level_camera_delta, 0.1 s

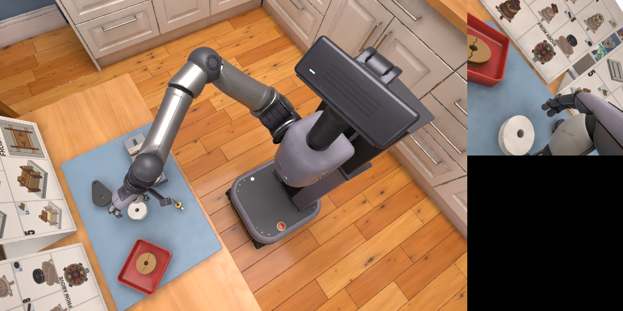R -247 770 153, 0 100 0, -87 0 -50, 72, tips 13 -3 104, 20 81 105, 6 82 105, -8 34 55. Base. Camera 1640, 5 92 38, 100 -6 0

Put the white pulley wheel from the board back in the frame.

R500510499500500500501t500500500m500499500r500500500 B500500500
